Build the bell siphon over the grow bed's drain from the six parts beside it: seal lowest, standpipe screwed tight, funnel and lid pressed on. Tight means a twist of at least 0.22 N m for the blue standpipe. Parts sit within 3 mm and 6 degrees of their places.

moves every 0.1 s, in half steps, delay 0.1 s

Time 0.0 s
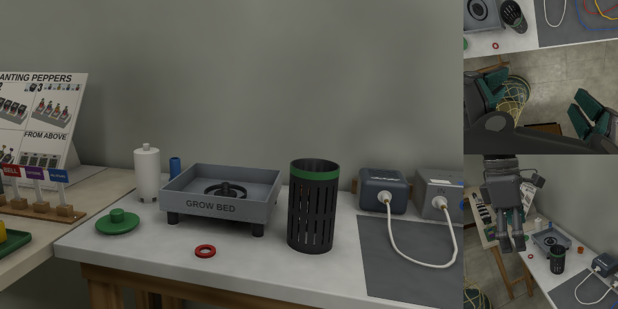C516 R537485325500600500576500435112e471366245

hold
R491510507
R478528519500500500491
R466550534
R454566548500500500486
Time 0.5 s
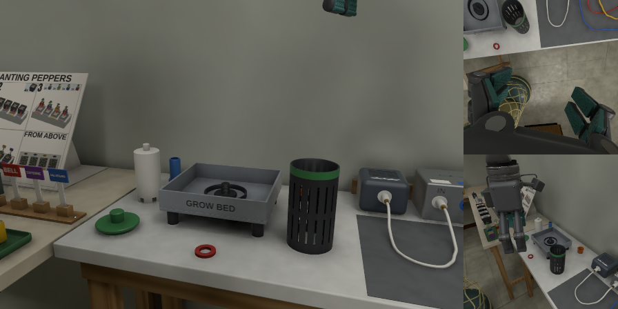C516 R534489327500600500576500435103e471366247

R444574551
R439574548500500500482
R440572550
R444574551502500500483
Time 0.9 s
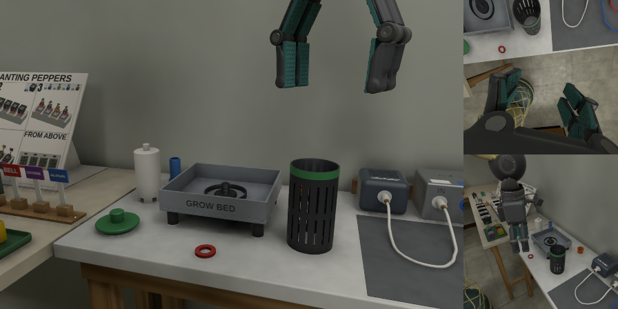C516 R522505338500600499576500435075e469370260

R448574553
R448578553500500500489
R448576551
R448576549
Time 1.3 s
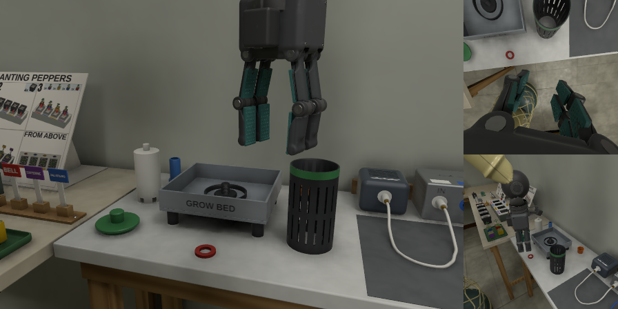C516 R511522349500600499576499435053e467377276

R448574549
R446574553
R445574557
R442580555502500500503
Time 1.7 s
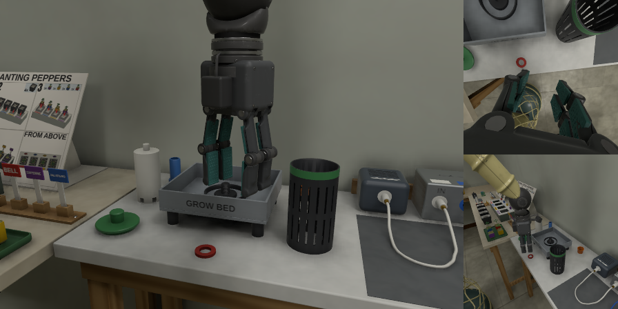C516 R499538360500600499576499435053e465386291

R446584549
R455586544
R473576529502500500496
R492556513
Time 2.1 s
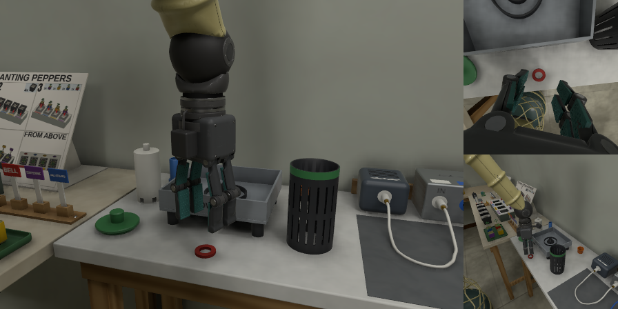C516 R488557371500600499576499435056e461398307

R502530502
R504510498
hold
R500500500
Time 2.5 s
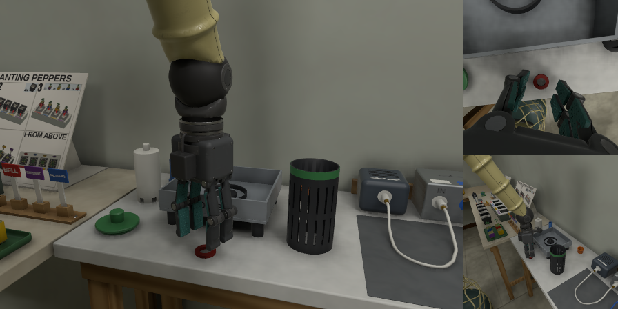C516 R488563371500600500576500435052e462404311

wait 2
R500502500
R500514502
R502526502
R502528502
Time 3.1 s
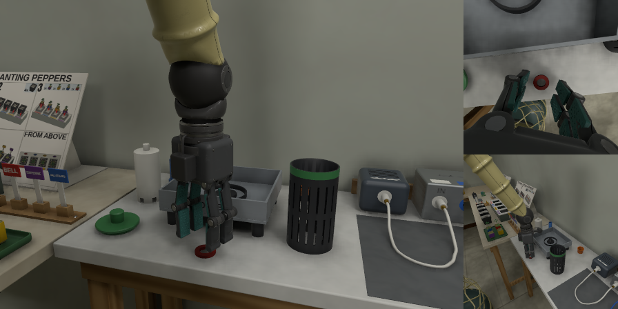C516 R488564372500600500576500435052e463405312

R500520502
R498514500
R500510500
hold
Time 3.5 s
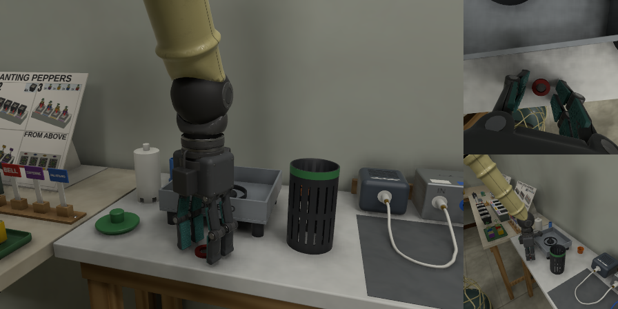C516 R489569372500600500576500435052e464408314

hold
hold
R498500500500500500471
hold
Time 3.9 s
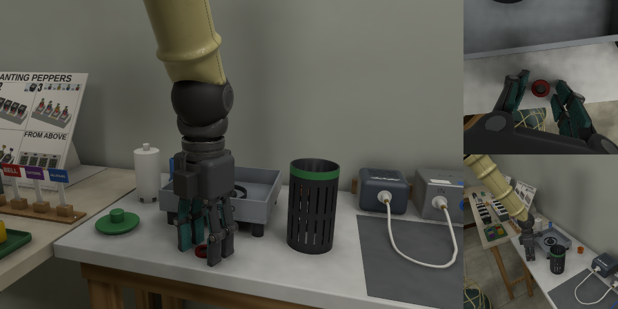C516 R489570372500600500576500435052e464409315

hold
hold
hold
hold
R500502500500500500490
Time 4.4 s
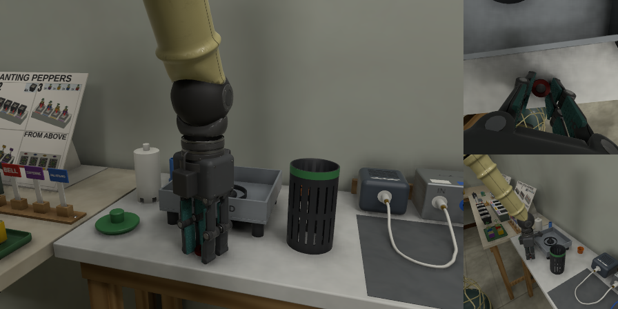C516 R489569372500600500576500435030e464409315

hold
hold
hold
hold
R500480500
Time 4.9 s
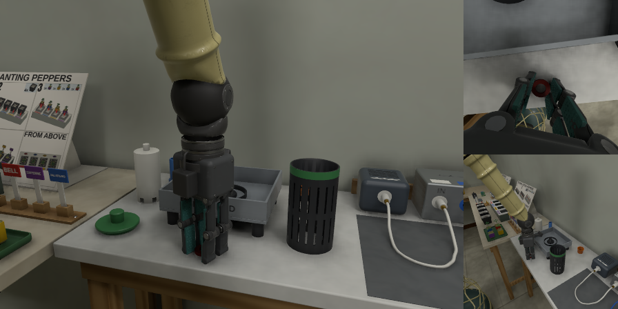C516 R489569372500600500576500435030e464409315

R500456502
R503428508
R504412516
R508410535
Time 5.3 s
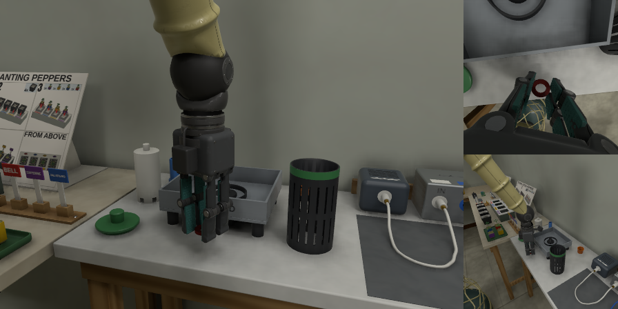C516 R489558373500600500576500435030e462403311

R513422555e513480476
R517446576e526508497
R521472592e521532524
R518494600e534552534
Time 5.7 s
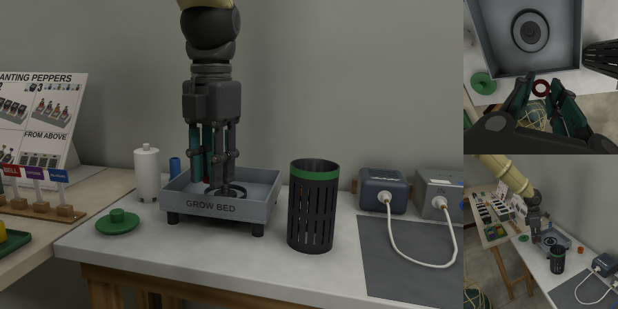C516 R492543386500600500576500435030e463399306

R518506599e535560538
R518518582
R516526565e524556533
R507532539e532546518
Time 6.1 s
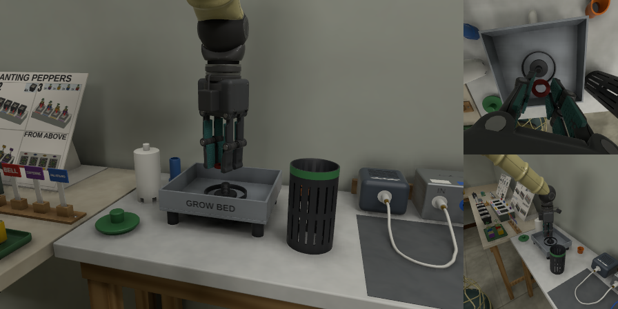C516 R496545406500600499576500435030e468411315

R504534516e526532511
R500524502
R498510500
R498504500
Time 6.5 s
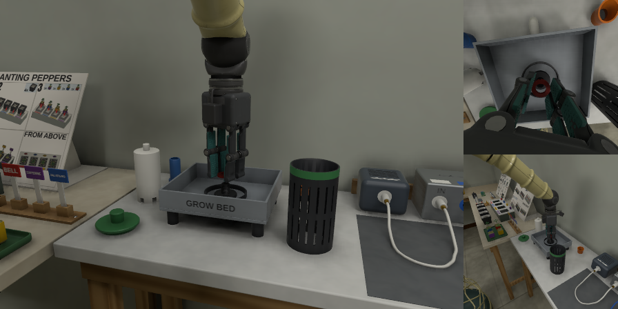C516 R497550409500600500576500435030e473418318

R500504500
hold
hold
hold
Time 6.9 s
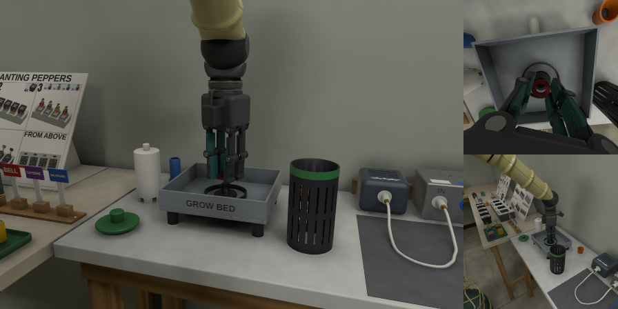C516 R497551410500600500576500435030e473419318

R500500500
R500504498
R500508496
R500510496
R498510498
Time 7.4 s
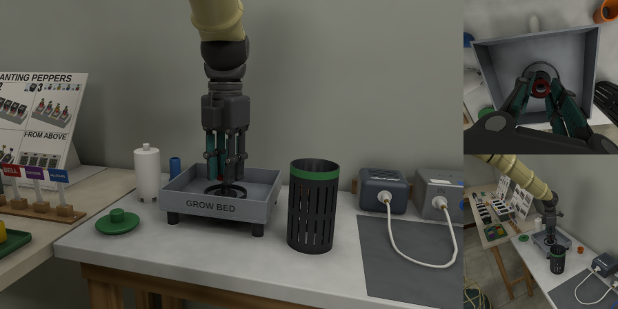C516 R496552409500600500576500435030e473419318

R498510500
R500508500
R500508500
R500508502
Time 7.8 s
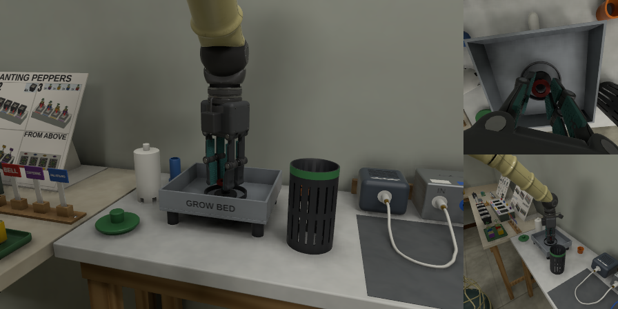C516 R496554409500600500576500435030e474420319

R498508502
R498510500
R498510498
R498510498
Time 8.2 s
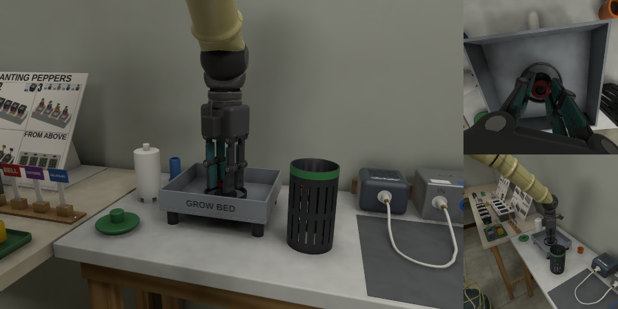C516 R496556409500600500576500435029e474421320

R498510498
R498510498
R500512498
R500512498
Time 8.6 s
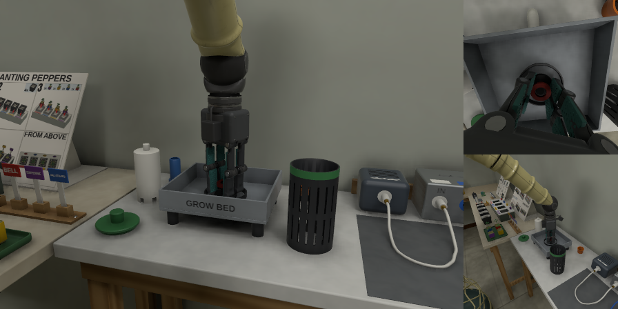C516 R496558409500600500576500435029e474422320

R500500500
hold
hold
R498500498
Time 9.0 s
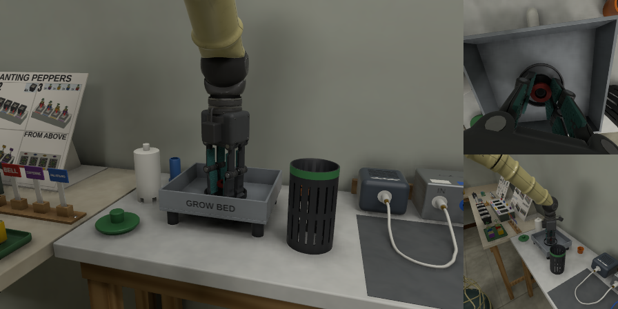C516 R496559409500600500576500435029e474423320

hold
hold
R500500498500500500515
R500500498500500500510
hold
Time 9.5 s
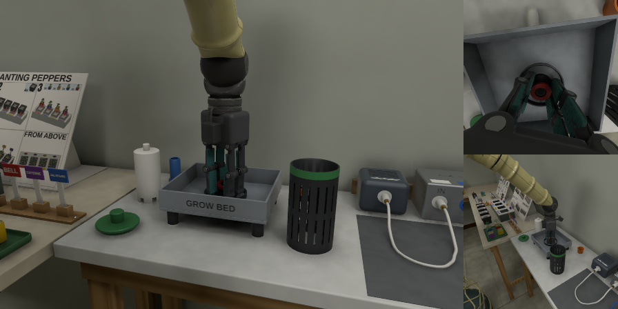C516 R496559409500600500576500435040e474423320

hold
hold
hold
R500476498
R498450500500498500500
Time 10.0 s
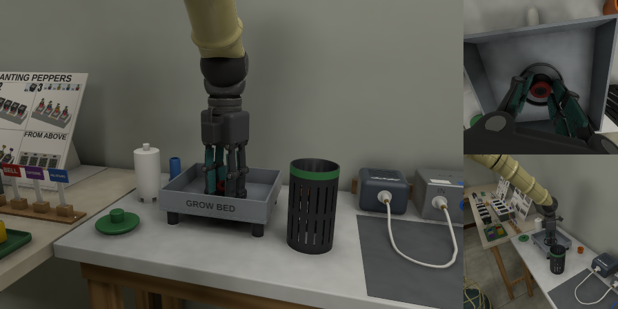C516 R496559409500600500576500435039e474423320

R491428509500490500500
R479422525500482500503
R464434549500474500500
R450452567498472500503
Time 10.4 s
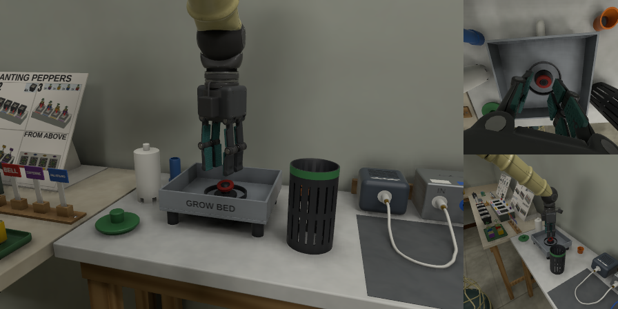C516 R494545411500600501581500441042e472416317

R441468574498470500500e493532525
R435476577500470500500e501542526
R437476578502472500500e504552530
R438474582502472500500e496560535
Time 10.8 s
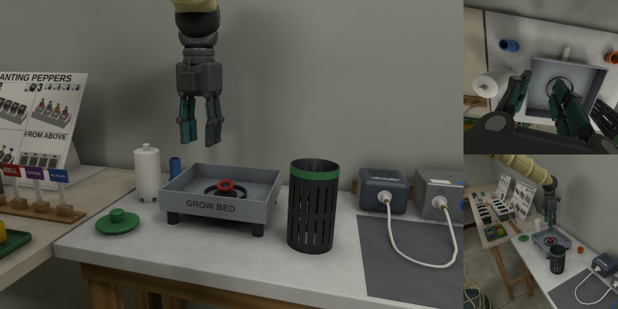C516 R482537427500600500592500460045e469422322

R441478578500472502500e494564535
R444490565500474502504e492562533
R463510543502480500500e491548525
R481522523502488500500e494534517
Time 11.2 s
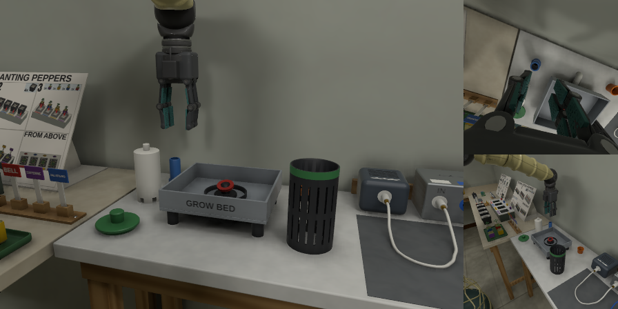C516 R469532443500600499598500480045e468435329

R489518507502494500497
R496506502
hold
hold
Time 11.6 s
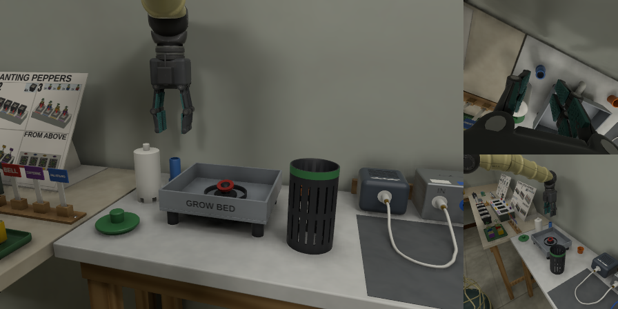C516 R466535446500600500599500486049e467440331

hold
hold
hold
R500514502
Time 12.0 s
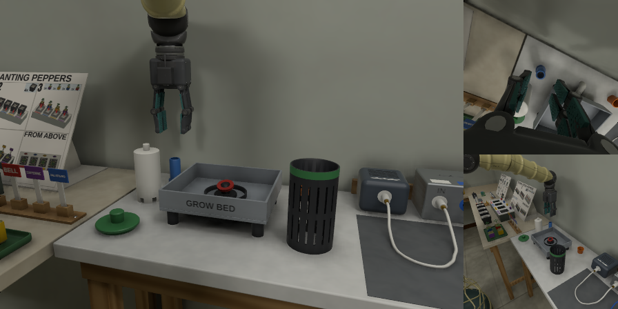C516 R466535446500600500599500486046e467439331

R500530504
R498542502e511530509
R498544500e521534505
R500536500500500500500e515528504
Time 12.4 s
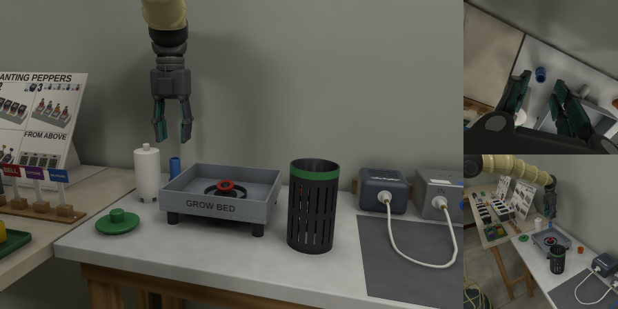C516 R466542446500600500599500486046e468443333

R498526500
R498514500
R498506500
R500500500
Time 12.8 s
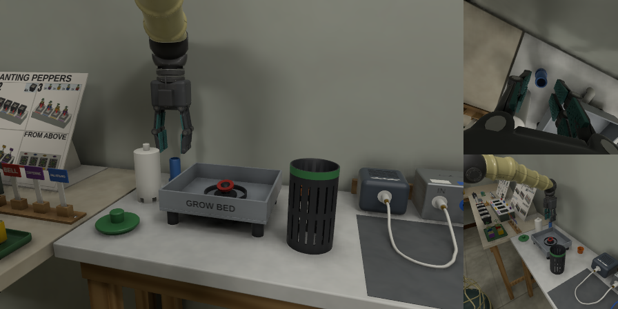C516 R465547447500600500599500486046e470448333

hold
hold
hold
R500522500
R500544502
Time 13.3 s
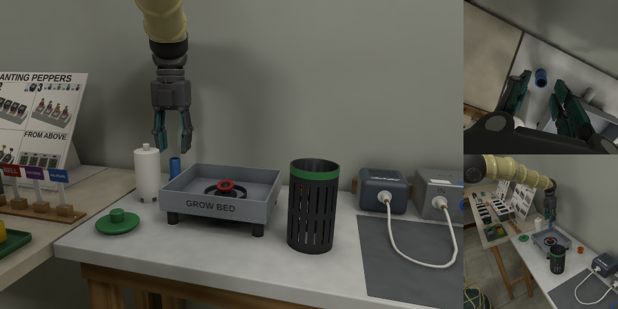C516 R466547447500600500599500486046e469448334

R500554502
R500550502
R500536500
R502520500
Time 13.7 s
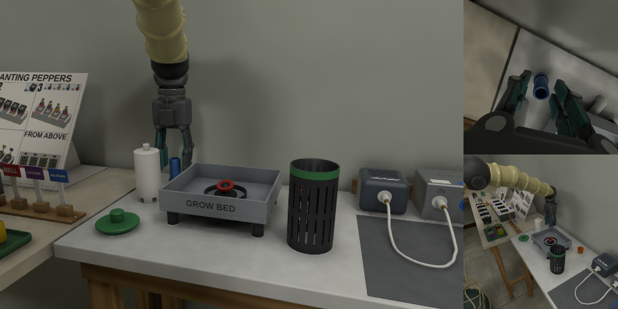C516 R465559447500600500599500486046e469454336

R502508500
R500502500
R500498500500500500466
hold
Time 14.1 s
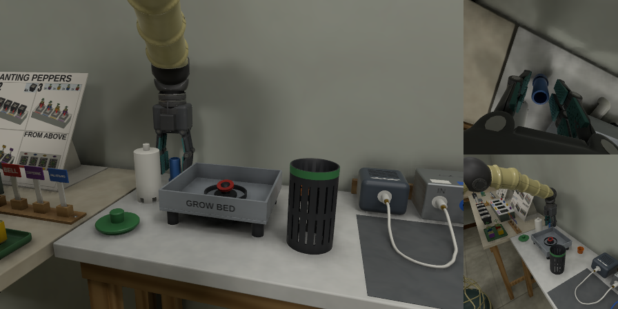C516 R466560447500600500599500486046e469456336

R500500500
hold
hold
hold
R500480498500492500500
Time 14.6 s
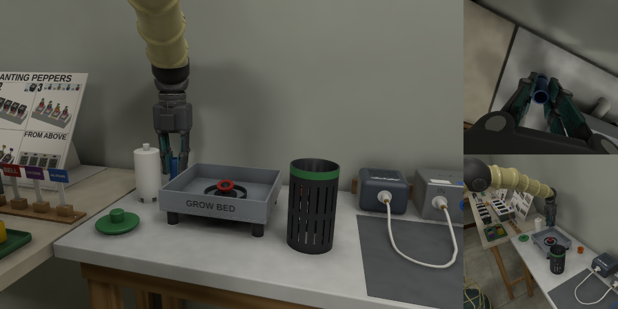C516 R466560447500600500599500486022e469456336

R502458498500484500500
R507440491500476500500
R510436483500470500500e528458478
R517440476500466500500e533454474
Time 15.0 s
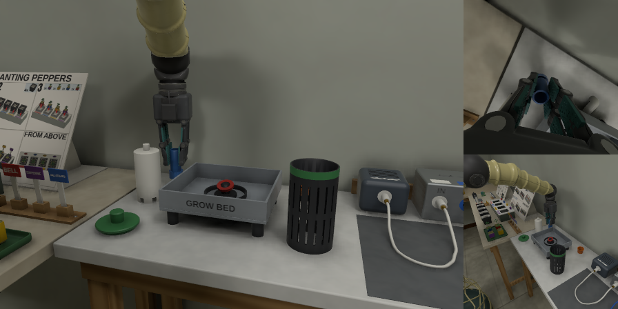C516 R467553446500600500600500497022e470451334

R527448471500466500500
R532460464498466502500
R537466459498466502500
R541472453498466500500
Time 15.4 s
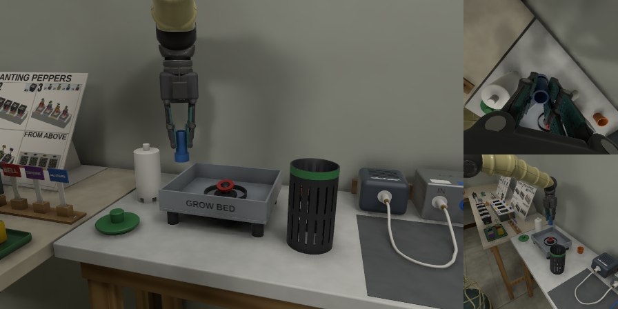C516 R472541440500600500597500522022e478441327

R538476449500466500500
R538484447500464500500
R542488446498466500500e555478455
R542492450498466500500
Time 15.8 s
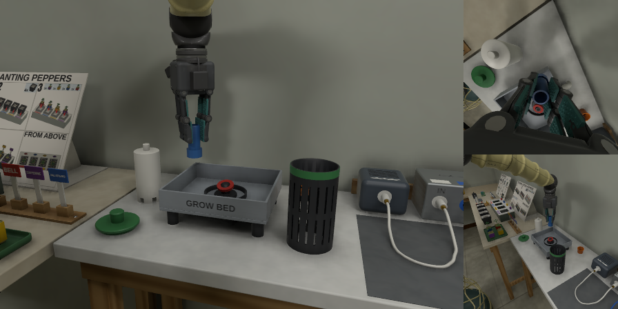C516 R480536429500600501588500548022e489432318

R542492452500466500500
R540490451500466500500
R542492448498466500500
R541510453498466500500
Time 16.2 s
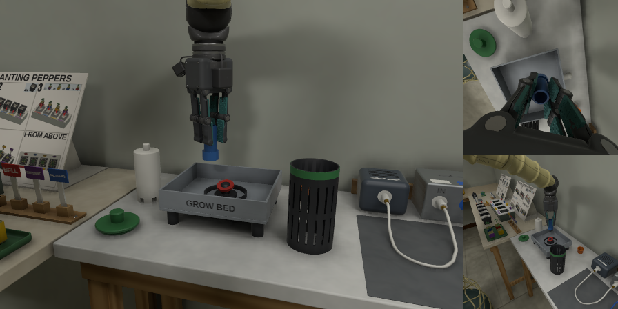C516 R490535418500600501573499568022e500428308

R536528461500468500500
R519538477500476500500e531522486
R505536491498486500500e516524500
R498524498e504514503
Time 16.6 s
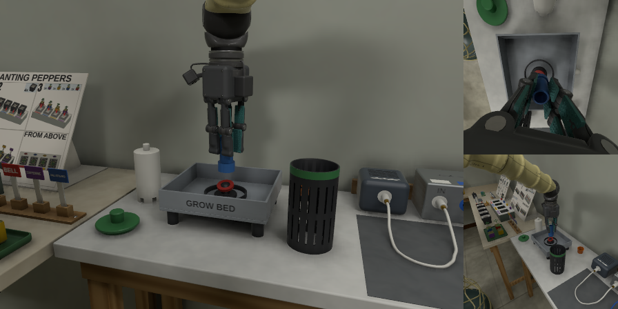C516 R497539410500600501555500583022e508429302

hold
hold
R498498498
hold
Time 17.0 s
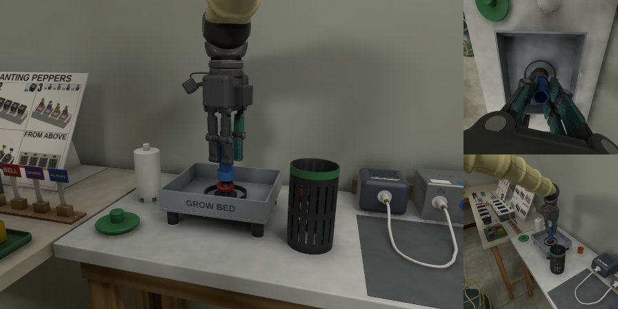C516 R497542410500600500554500584022e509431303

hold
hold
hold
R498504498
R496506499
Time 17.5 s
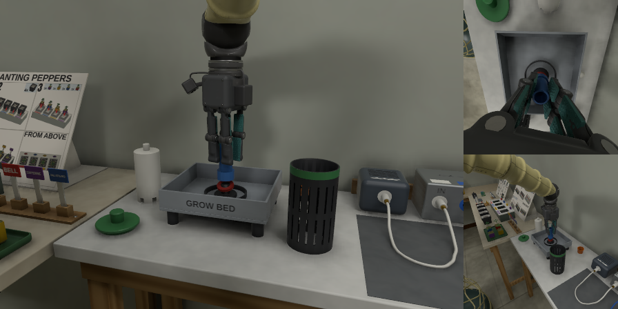C516 R497542410500600499554501584022e509431303

R498508498
R500508498
R500510500
R500508500
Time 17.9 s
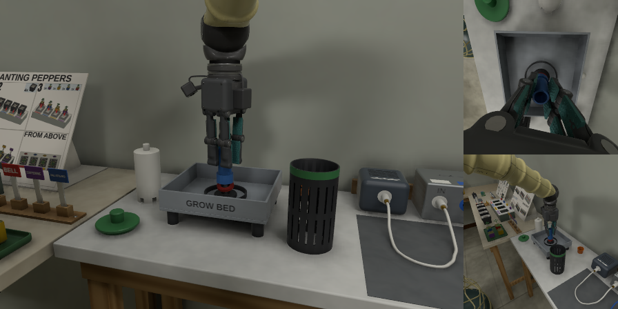C516 R496544409500600499554501584022e509432303

R498508500
R496508500502500500500
R496508500
R496510500
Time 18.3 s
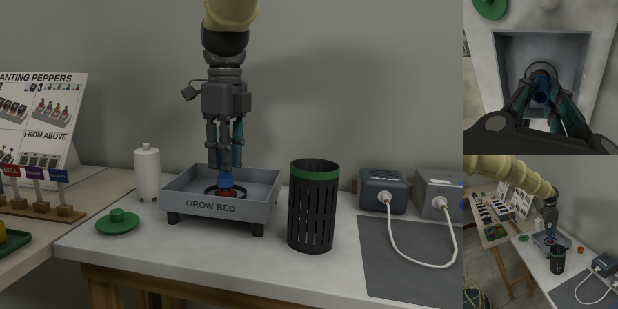C516 R496546410500600500554500584022e509432304

R498510500
R496510500
R498500500500500500500
hold
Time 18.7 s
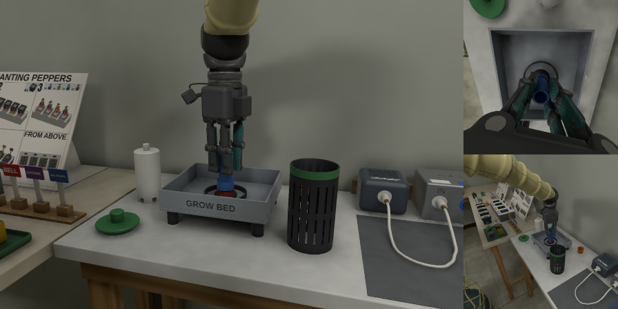C516 R496547410500600500554500584022e509433304

hold
hold
hold
hold
R496500500500546502500
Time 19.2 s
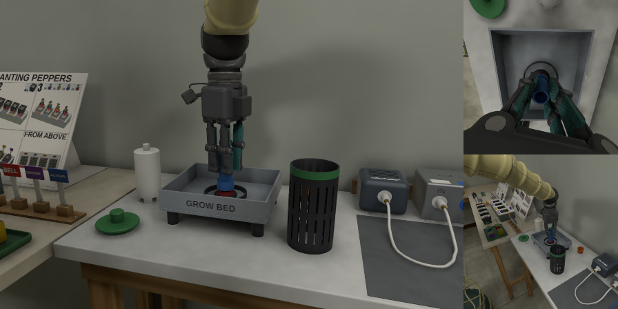C516 R496547410500600500554500584022e508433304

R496500500500592502500
R494500501500610500500e456468518
R494500501498610500500
R496502500498610500500
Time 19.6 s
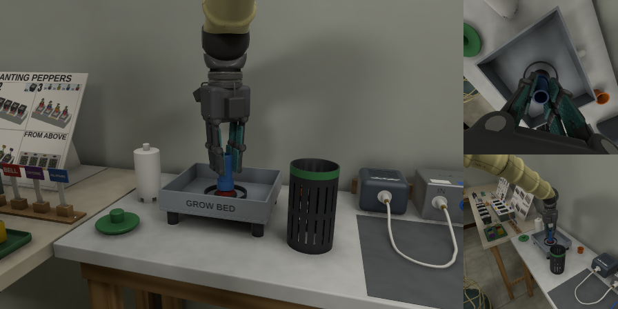C516 R496547410500600501594500534022e503428306

R496502500498610500500
R496502500498610500500e448476521
R496500500498610500500
R496500500500610500500
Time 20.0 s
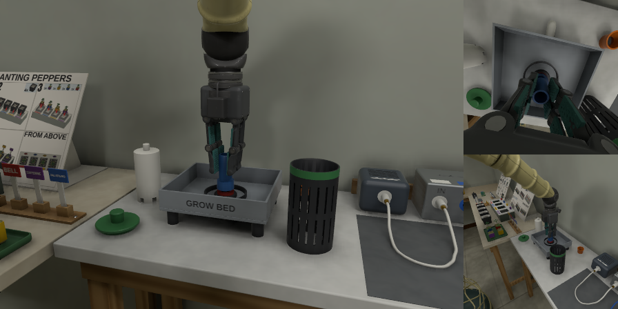C516 R496547410500600500589500454022e491422310

R496500500500610500500
R494500501498610500500e438486524
R494500501498610500500
R494500501500610500500
